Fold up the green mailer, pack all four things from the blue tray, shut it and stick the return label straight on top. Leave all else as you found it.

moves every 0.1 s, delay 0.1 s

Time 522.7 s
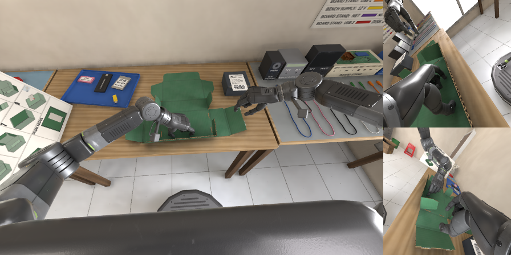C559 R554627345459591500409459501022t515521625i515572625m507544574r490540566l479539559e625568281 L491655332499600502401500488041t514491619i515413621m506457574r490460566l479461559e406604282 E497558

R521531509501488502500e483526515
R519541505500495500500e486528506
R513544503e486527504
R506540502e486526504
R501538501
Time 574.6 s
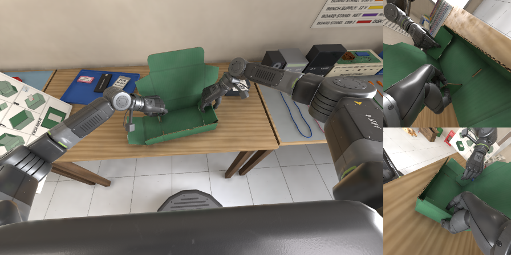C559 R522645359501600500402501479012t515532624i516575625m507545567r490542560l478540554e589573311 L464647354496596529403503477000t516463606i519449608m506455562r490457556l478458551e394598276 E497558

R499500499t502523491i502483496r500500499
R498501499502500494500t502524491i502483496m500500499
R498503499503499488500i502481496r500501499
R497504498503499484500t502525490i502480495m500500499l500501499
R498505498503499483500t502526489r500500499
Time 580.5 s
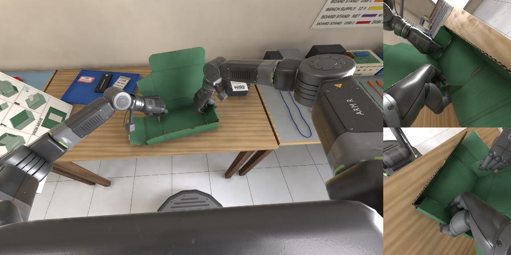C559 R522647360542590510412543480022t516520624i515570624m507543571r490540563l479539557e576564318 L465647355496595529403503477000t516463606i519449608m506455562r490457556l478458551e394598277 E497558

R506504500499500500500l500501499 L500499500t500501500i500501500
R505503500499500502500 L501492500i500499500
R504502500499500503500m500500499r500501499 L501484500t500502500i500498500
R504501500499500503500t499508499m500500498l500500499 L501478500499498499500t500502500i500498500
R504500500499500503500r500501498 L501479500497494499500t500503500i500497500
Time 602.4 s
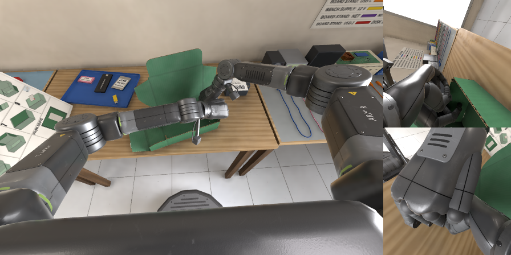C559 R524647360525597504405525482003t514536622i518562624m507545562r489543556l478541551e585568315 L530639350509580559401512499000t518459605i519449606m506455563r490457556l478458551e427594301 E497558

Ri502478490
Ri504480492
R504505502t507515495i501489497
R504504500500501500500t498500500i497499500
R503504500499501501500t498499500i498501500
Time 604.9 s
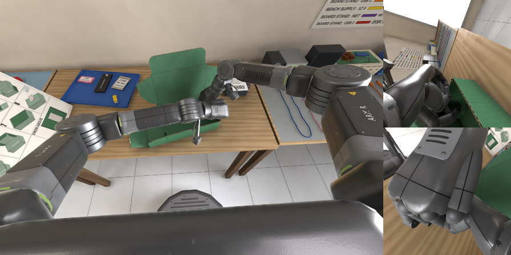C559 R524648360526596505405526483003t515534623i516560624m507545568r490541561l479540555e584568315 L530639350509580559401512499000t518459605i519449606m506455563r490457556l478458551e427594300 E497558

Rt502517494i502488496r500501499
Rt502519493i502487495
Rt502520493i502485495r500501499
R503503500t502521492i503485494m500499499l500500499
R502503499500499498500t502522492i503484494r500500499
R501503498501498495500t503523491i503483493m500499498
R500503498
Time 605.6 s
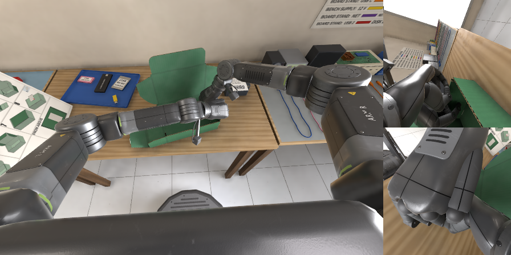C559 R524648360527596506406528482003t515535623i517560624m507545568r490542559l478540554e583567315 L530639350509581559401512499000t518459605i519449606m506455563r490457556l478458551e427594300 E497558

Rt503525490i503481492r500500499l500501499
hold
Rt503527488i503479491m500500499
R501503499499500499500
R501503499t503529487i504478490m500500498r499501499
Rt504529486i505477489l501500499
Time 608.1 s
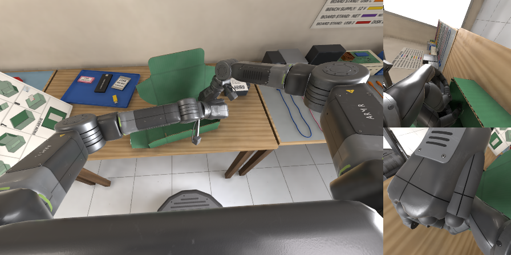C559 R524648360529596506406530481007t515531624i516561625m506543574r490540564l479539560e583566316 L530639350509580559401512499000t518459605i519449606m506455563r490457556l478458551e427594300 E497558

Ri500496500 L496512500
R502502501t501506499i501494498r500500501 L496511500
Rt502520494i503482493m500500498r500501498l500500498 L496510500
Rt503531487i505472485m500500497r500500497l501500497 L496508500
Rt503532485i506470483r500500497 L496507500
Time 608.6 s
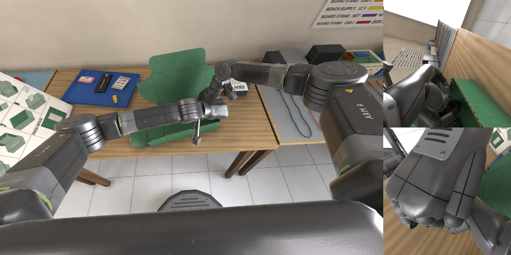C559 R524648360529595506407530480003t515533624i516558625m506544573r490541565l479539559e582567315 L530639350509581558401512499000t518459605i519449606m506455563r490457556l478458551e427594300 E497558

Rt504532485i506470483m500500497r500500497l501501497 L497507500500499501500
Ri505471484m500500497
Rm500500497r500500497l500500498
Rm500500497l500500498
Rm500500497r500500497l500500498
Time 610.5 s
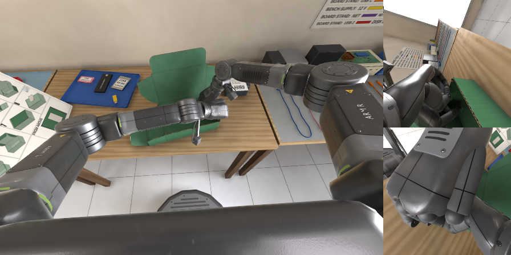C559 R525648360529595506407530481003t515533624i516557625m506545563r490543556l478542551e583567316 L530639350509580559401512499000t518459605i519449606m506455563r490457556l478458551e427595300 E497558

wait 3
L496518500
L496519500
hold
hold
L496519500
hold
hold
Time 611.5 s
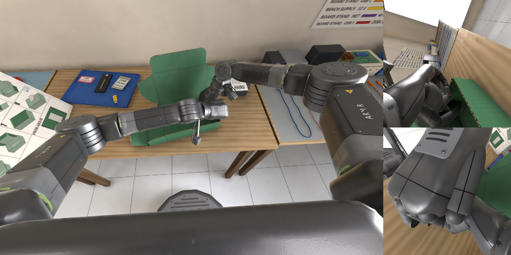C559 R525648360529595506407530481004t515533624i516557625m506545563r490543556l478542551e583567316 L530639350510580559401513499000t518459605i519449606m506455563r490457556l478458551e427595300 E497558

L496521500
L496522500
hold
hold
hold
R500502501t503519493i503484493m500499501 L496520500
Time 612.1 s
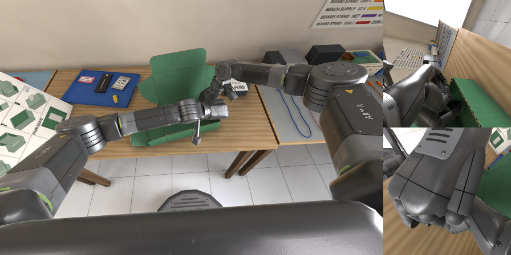C559 R525648360529595506407530481004t515533624i516557625m506545563r490543556l478542551e583567316 L531639350510580559401513499000t518459604i520449605m506455563r490457556l478458551e427595300 E497558

R500503501t504530487i505474487r500500501l500500501 L496519500
Rt505533485i506472485
Rm500500499r500501500l501500500
Rl500500499
Rm500501499r500500499
Rt505533484r500500499
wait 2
L495519500
R500503500
L494518500
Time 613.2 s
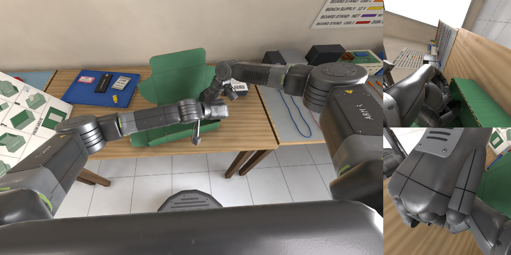C559 R525649360529596506406529481002t515534623i516556624m506545563r490543556l478542551e583567316 L530639350510580559401513499000t518459604i519449605m506455563r490457556l478458551e427595300 E497558

hold
L494518500
hold
L493518500
hold
hold
R500503501
R500504501
R500505501
R500506501
R500507501
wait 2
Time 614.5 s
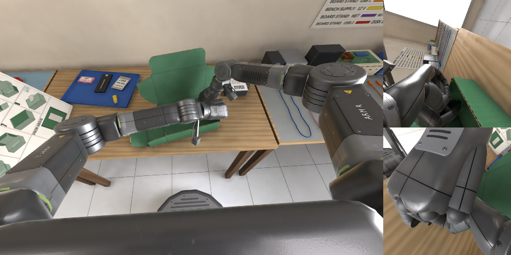C559 R524649361529596506406529481002t516534623i516555624m506545563r490543556l478542551e582567316 L530639350510580559401513499000t518459605i519449606m506455563r490457556l478458551e426595300 E497558

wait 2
R501506501 L495515500
R501504501 L495513500
R501503501 L496510500
R501502501 L497507499
L498505500
L499503500
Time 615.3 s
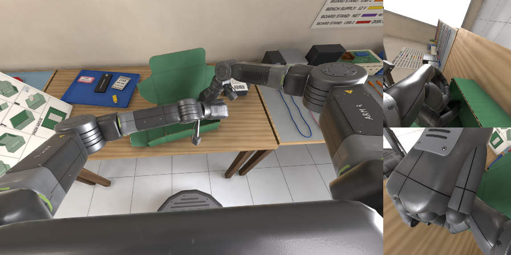C559 R524649360529596506406530480001t516534623i516555624m506546563r490543556l478542551e582567315 L530639350508581558401511499000t518459605i519449606m506455563r490457556l478458551e426595300 E497558

R500501500 L499502500
R500501500i505475487
hold
hold
hold
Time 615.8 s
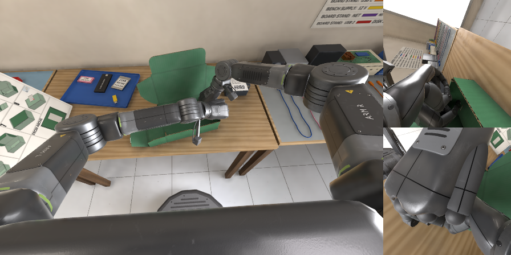C559 R525649360529595506407530480000t516535623i517554624m506546563r490543556l478542551e582567315 L530639350508581558401511499000t518459606i519449607m506455563r490457556l478458551e427595300 E497558

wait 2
L498504499
L497506499
L497508499
L497510499
L496512499
L496514499
L496516499
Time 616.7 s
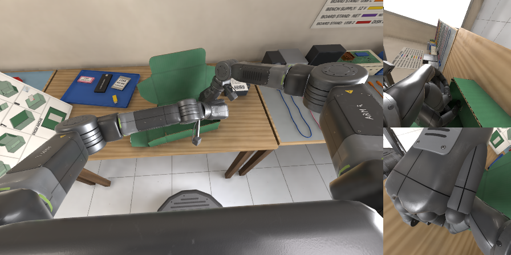C559 R525649360529595506407530481000t516535623i517554624m506546563r490543556l478542551e582567315 L530639350509580559401512499000t518459605i519449606m506455563r490457556l478458551e426595299 E497558

L495517499
hold
hold
L496517499
hold
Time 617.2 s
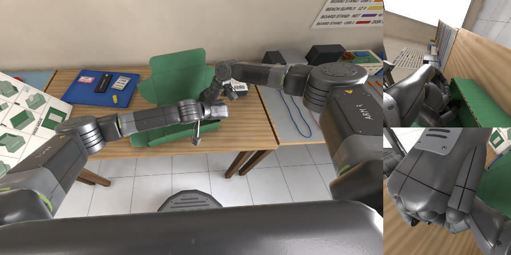C559 R525649360529595506407530481000t516535623i517554624m506546563r490543556l478542551e582567316 L530639350509580559401512499000t518459605i519449606m506455563r490457556l478458551e426595300 E497558

hold
Rt504527488i503481491
Rt504523491i503486494
Rt503519493i501488495
Rt502517494i499490496
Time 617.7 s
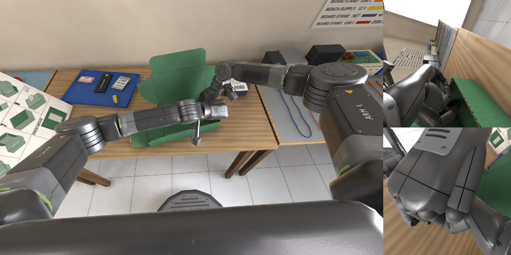C559 R525649360529595506407530481001t517535623i518555624m506546563r490543556l478542551e583567315 L530639350509580559401512499000t518459605i519449606m506455563r490457556l478458551e426595300 E497558

Rt502515495i499492497
Rt503514496i501493498
Rt503513496i501494498
hold
Rt502512496
R500500500i501494498
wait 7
Rt502508498i501496499 L497508500499497502500
Rt500502500i500499500 L499499500499495502500
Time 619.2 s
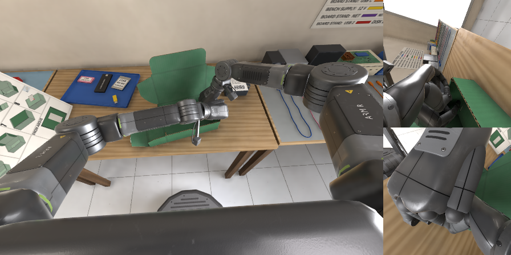C559 R525649360530595506407530481002t516534623i517556625m506546563r490543556l478542551e583567315 L530639350509580559401512499000t518459605i519449606m506455563r490457556l478458551e427595299 E497558

Rt500499500i500501500 L500490500500495502500
Rt500499500i500501500 L499482499501495501500
Rt500498500i500502500 L490478494
R501497499t500498500i499503500 L476480488501498500500t503482488i504516488
R500488499t500494500i499509500m500500502r500499502l500500501 L461481484500499500500
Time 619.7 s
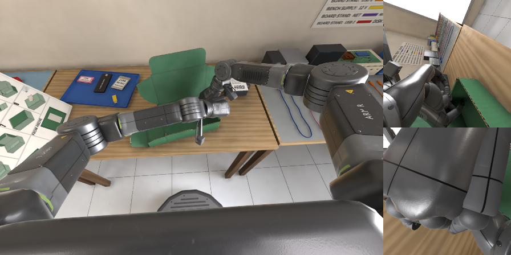C559 R525649359530595506407530481005t516531624i517558625m506546563r490543556l478542551e582567315 L527633348503581559401510492000t518459606i519450607m506455563r490457556l478458551e423595298 E497558

R499477499t500488500i499515500m500499505r500497503l501499504 L453481481499498499500
R499470499500500501500t499484500i499518500m500498508r500497505l501497504 L452484481497496498500
R500470499499499504500t499482500i499518500m500499504r500499506l501499504 L456490484495493496500
R501474499497498510500t500489500m500500505l500500502 L459495488492490494500
R502478500496497516500m500500504r500501503l500500502 L460499491489488492500
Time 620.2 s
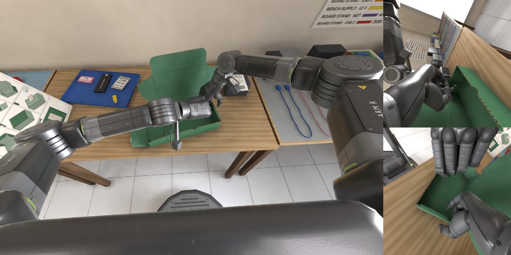C559 R525637360526596506406527480035t515512624i515580625m506544570r490540562l478540556e588562314 L506626340503583555402514484000t518459606i519450607m506455563r490457556l478458551e403593289 E497558

R501482499495496518500r500500502 L462501493488486491500
R496484497496497517500m500500502r500500502l501500502e510507494 L462502494488486491500e471495476
R481491490497500512500e502503499 L461502494489486491500
R466500485499503506500r500500501l501500502 L461501494489486491500
R462518484500503501500 L462501493489486491500
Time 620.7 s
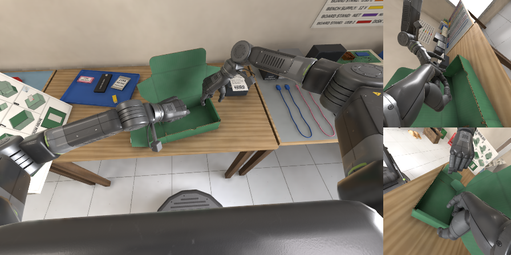C559 R517631357500600500403500476040t515509624i515584625m506544574r490541566l479540559e591565312 L484627336506593537413523456000t518459606i519450607m506455563r490457556l478458551e387590276 E497558

R469534487500502499500 L461500493488486491500
R482544492 L462500493488486491500
R493544496 L464501493489486492500
R499538498e489519498 L473504489492485492500
R500529499 L486508482494484493500
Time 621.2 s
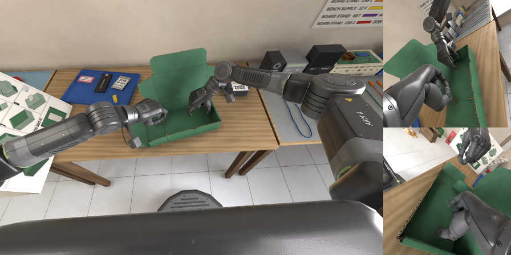C559 R509648353501600499402501478040t515509624i515584625m506544574r490541566l479539559e583576312 L468628333512597523429524434000t518459606i519450607m506455563r490457556l478458551e377585262 E497558

R501521499 L507515472499484494500
R501518498 L523518468503484495500
R503513498i500502501 L522512477503488497500
R504513498 L510504491
Rt500500501i500504501
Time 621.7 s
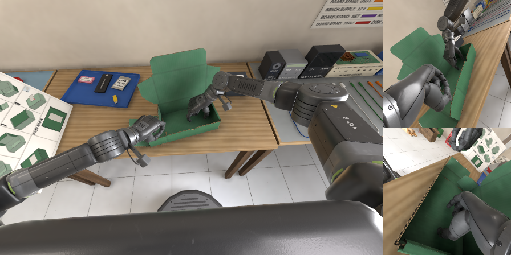C559 R508654354499600500402499478039t515509624i515582625m506544574r490540566l479539559e581579313 L472634323516595526450530419000t518459606i519450607m506455563r490457556l478458551e381598254 E497558

L500501502
Ri500505501 L500500502500500500500
hold
Ri500506500
Lt502485490i503513490m500500501l500500501
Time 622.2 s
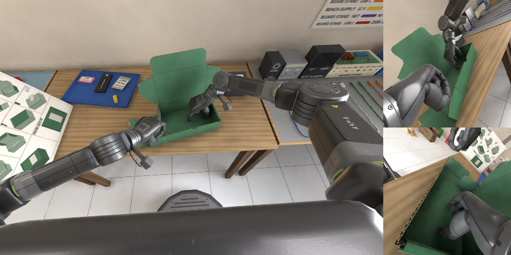C559 R508654354499600500402499478038t515510625i515582626m506544574r490540566l479539559e581579313 L472634323515595526450530419000t518459606i519450607m506455563r490457556l478458551e381598253 E497558

Ri500507500 Lt500498498i500499497m500500502r500502504
Lt498516501i498481501m500501506r500503508l501501504
Ri499507501 Lt498520502i497477501m500501510r500502505l501502505
Rt499498500i499508501 Lt499520501i497480501r500500503
Lt500511500m500500505r500500502
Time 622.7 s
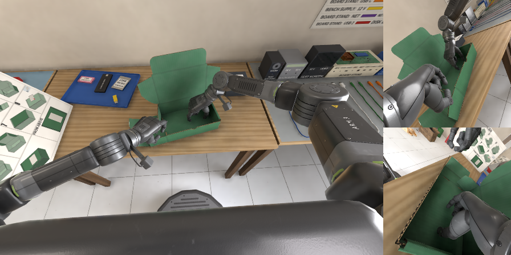C559 R508654354499600500402500478038t515510625i515582626m506544574r490540566l479539559e581579313 L472634323515595526450530419016t516474607i517430608m506456571r490460562l479460555e381598253 E497558

Ll500500502
Ri500509500 Li500499500m500500501r500500502
Ri500509499 L500505501r500500502l500500502
Rt500497500i500510499 L499512501
L499518501500501500500
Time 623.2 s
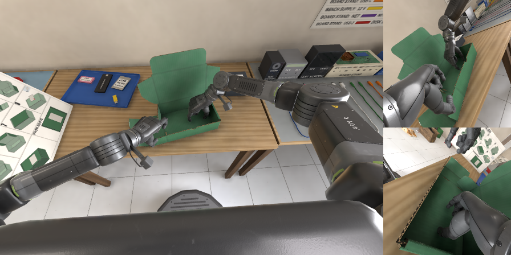C559 R508654354499600500402499478038t515511624i515583626m506544574r490540566l479539559e581579313 L471635323515595526450530419026t516482607i516425607m506456574r490460565l478460558e381599253 E497558

L498520501l500501501
Rt499496500i499510500 L498521501
L499520501
Ri499511499 L498516505500505500500
Rt499495499 L495507512499512500500l501500500
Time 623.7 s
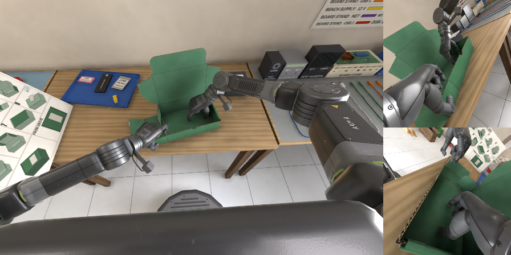C559 R508654354499600500402499478038t515511624i515583625m506544574r490540566l479539559e581579313 L471646323516595526447530421026t516482607i516425607m506456574r490460566l478461560e382601250 E497558

L493500519499517500500
Ri500511500 L495497523500519500500
Rt500496500 L501497525500519500500
L507497525500519500500e501460549
Rt500497501 L511497521500518499500e506459550
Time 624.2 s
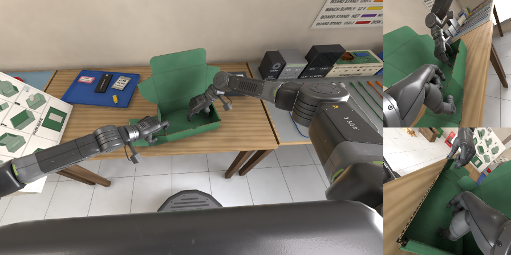C559 R508654354499600500402499478041t515508624i515584625m506544574r490540566l479539559e582579313 L470645331522595520427530438027t517482607i516425607m506456574r490460566l479461559e378585267 E497558

L510497516500514499500t499499499
Rt500498501i499511500 L510498511499511500500e510471533
L510498508499510500500e512475529
L513499509500511501500e514487524
Ri500506500 L520500509500515501500e516508516
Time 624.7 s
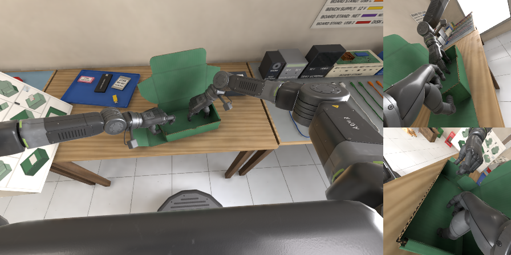C559 R508654354499600500402499478040t515509625i515584626m506544574r490540566l479539559e582579313 L475644337526595514416530456026t516482606i516425607m506456574r490460566l479461559e383571284 E497558

R501514498t500504500i500496500m500500499r500500499l500500499 L527500505500519500500t500499499e519524511
Rt500509499i500491499m500500497r500500497l500500497 L529500499500520499500
Rt500512499i500489499 L528500492500520499500t501500500
Rt500511500i500492500m500500497r500500497l501500497 L527501487500519500500t501500500
Rt500509500i500496500m500500497r500500497l501501498 L521501487500515500500
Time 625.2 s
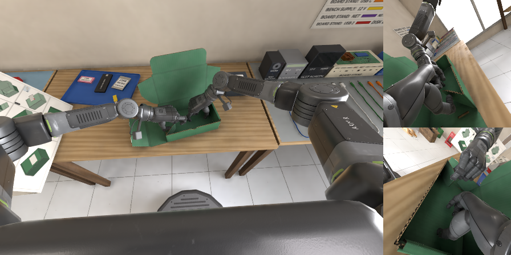C559 R508654354499600500402499478038t515509624i515581625m506544571r490540563l479540557e581579313 L488645336530595506406530484026t516481606i516425607m506456574r490460566l479461559e393581289 E497558

Rt500506500i500498500m500500497l500501498 L511500493500508500500
Rt500504500i500499500m500500497r500501498 L497500502499499500500
Rt500503500i500500501m500500499 L482499511499489500500
Rt500502500m500500501r500501501l500500501 L471499513500483500500e479487487
Rt500501500i500500501m500500502r500500502l500499502 L467498508500482500500
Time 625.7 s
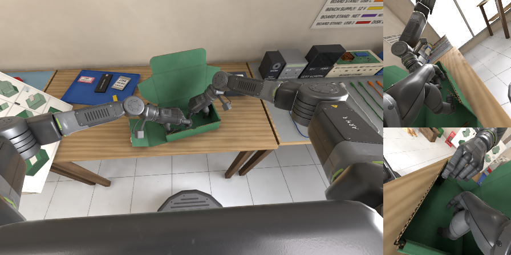C559 R508654354500600500402500478038t515510624i515582625m506544568r490541560l478541554e581579313 L488644335530595505406530485026t517481606i516425607m506456574r490460566l479461559e390580287 E497558

Ri500501500m500500503 L469490503500485500500t500501501
Rr500499502l501499502 L474475499500489500500
Rt500501500m500500502 L476463502500493500500t499500500
Rm500500502r500500502 L475458507
Rl500500501 L478466510
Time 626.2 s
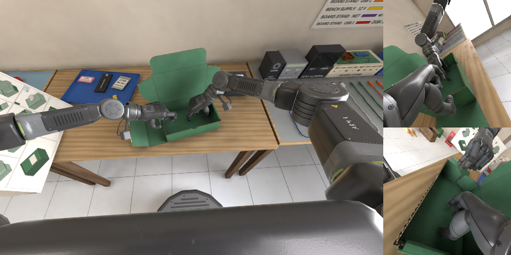C559 R508654354500600500402500478038t515510624i516582625m506544572r490540563l479539557e581579313 L472632338528595512411530466026t516482606i516425607m506456574r490460566l479461559e379569279 E497558

L488482507
Rt500500501l500500501 L497496503
Ri500502501 Le500495502
Rm500500501
Ri499502501
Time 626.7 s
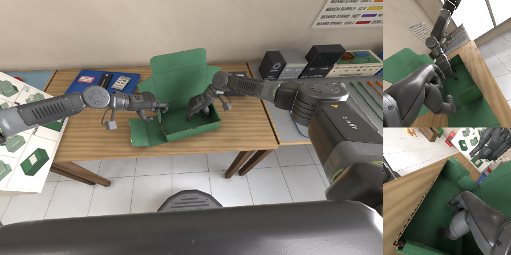C559 R508654354500600500402500478038t515510624i516581625m506544572r490541564l479539558e581578313 L469627339528595511411530467026t516482606i516425607m506456574r490460566l479461559e378566278 E497558

Rr500500501 L501500501
hold
hold
L501500502
L501501503
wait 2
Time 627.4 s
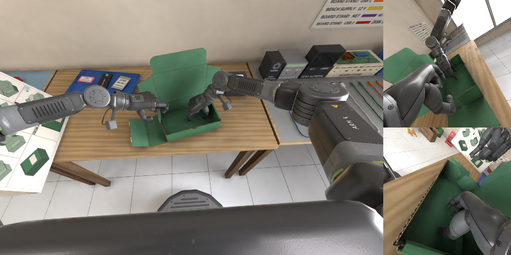C559 R508654354500600500402500478038t515510625i515581625m506544573r490541565l479539558e581579313 L469627340528595511411530467026t516482606i516424608m506456574r490460566l479461559e378567278 E497558

hold
Lt500501501i499499502
Lt501504508i498494510
Lt502513515i498483516
Lt499522516i499478514
Lt498525508i501479505
Lt499516502
Lt499507499i501495499
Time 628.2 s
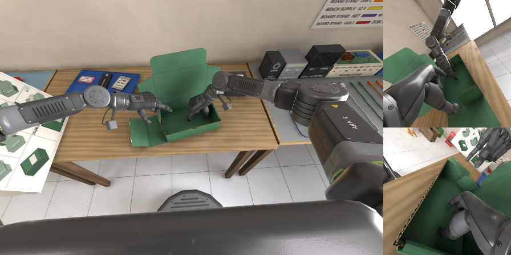C559 R508654354500600500402500478038t515510625i515581625m506544573r490541565l479539558e581579313 L469627340528595511411530467065t516507624i515397624m506456574r490460566l479461559e378567278 E497558

Lt499503499
hold
hold
L480499499501500498500t500490501i500505501
L459498496502501496500t501484502i500510502
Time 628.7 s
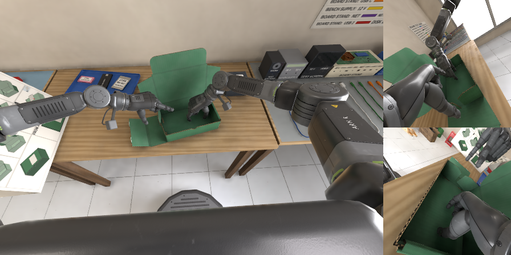C559 R508654354500600500402500478038t515510625i515581625m506544573r490541565l479539558e581578313 L469627340528595511411530467071t515512623i515394624m506456574r490460566l479461559e377567276 E497558

L445499493502501494500t500484501i500511501
L447499493502501494500t500487500i500513500
L451505493502501494500t500488500i500512500
L457512494501501496500t500486500i500512500
L466526494500501498500t500488500i500513500e497506487
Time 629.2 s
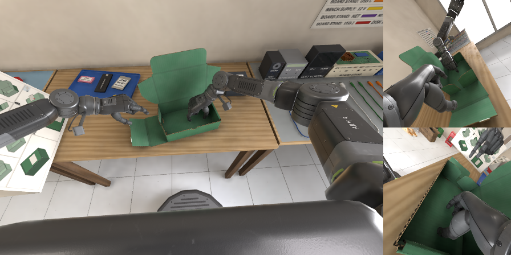C559 R508654354500600500402500478038t515510625i515581625m506544573r490541565l479539558e581579313 L444628336537592515414540469038t515489624i515414625m506456574r490460566l479461559e370571259 E497558

L475536496t500497500i500512500e501509495
L486541498500500500500t500499500i500505500e505516500
L495538500t500499500i500503500e508523502
L501535502t500497500e510525503
L502531502t500496499i500506499e510524502
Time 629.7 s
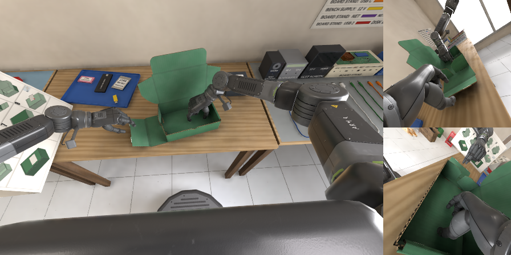C559 R508654354500600500402500478038t515510625i515581625m506544573r490541565l479539558e582579313 L435645334539591515414542470024t515481624i515426625m506456574r490460566l479461559e372579258 E497558

L501520502t500499500i500501500e507516501
L501508501t500495499i500505499m500500499
Lt500501500i500498500m499500500
hold
Lm500500501
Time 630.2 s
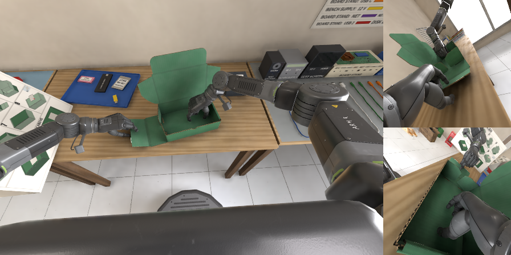C559 R508654354500600500402500478038t515510625i515581625m506544573r490541565l479539558e581579313 L435652334538591515414541470021t515478624i516428625m506456574r490460566l479461559e374584258 E497558

L504500502
L510500504
L515500506
L517499506
L514496505t500500501
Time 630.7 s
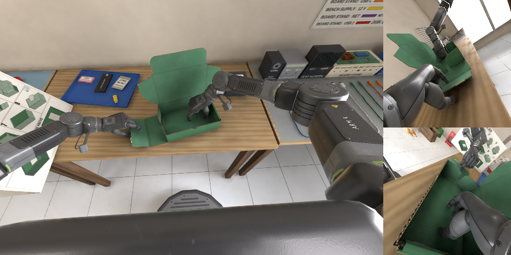C559 R508654354500600500402500478038t515510625i515581625m506544573r490541565l479539558e581579313 L440652336538591515414541470022t515479624i515428625m506456574r490460566l479461559e375585260 E497558

L510491504
L506486502
L504484502499500500500
L506484503499500501500
L508485504498500504500
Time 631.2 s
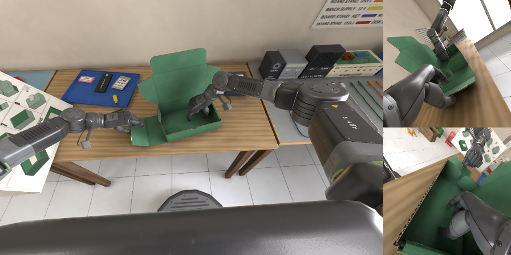C559 R508654354500600500402500478038t515510625i515581625m506544573r490541565l479539558e581579313 L443645337538591514414541470022t515479625i515428625m506456574r490460566l479461559e374582261 E497558

L508489504498500505500t500499499
L505493503
hold
hold
hold
Lt500501500i499503500
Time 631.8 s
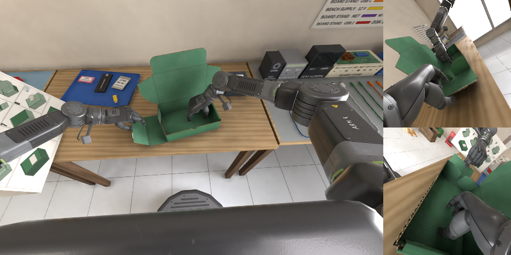C559 R508654354500600500402500478038t515510625i515581625m506544573r490541565l479539558e581579313 L445643337534593513412536469022t515479624i515428625m506456574r490460566l479461559e374580262 E497558

hold
Li500503500
Li500504500
hold
Li500504500
Li500504500
